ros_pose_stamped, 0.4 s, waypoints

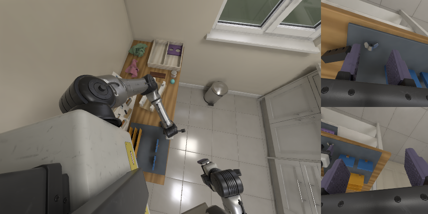R 357 -130 1190, 0 0 -100, 0 -100 0, 94. L 279 131 931, 1 0 -100, -40 -92 0, 46. Base. Head 70 69. Camera 179 53 1808, 12 34 -93, 94 -34 0
right_pose: {position: {x: 0.3571, y: -0.1300, z: 1.1904}, orientation: {x: 1.000, y: 0.000, z: 0.000, w: 0.000}}
right_gripper: {position: 0.0940}
left_pose: {position: {x: 0.2791, y: 0.1311, z: 0.9306}, orientation: {x: -0.979, y: 0.204, z: -0.003, w: 0.000}}
left_gripper: {position: 0.0461}
base: {forward: 0.0000, left: 0.0000, turn_left: 0.000}
head: {pan: 1.223, tilt: 1.201}

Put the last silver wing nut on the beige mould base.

right_pose: {position: {x: 0.3569, y: -0.1301, z: 1.1903}, orientation: {x: 1.000, y: 0.000, z: 0.000, w: 0.000}}
left_pose: {position: {x: 0.2769, y: 0.1385, z: 0.8704}, orientation: {x: -0.965, y: 0.263, z: 0.002, w: 0.001}}
base: {forward: 0.0000, left: -0.0001, turn_left: 0.000}
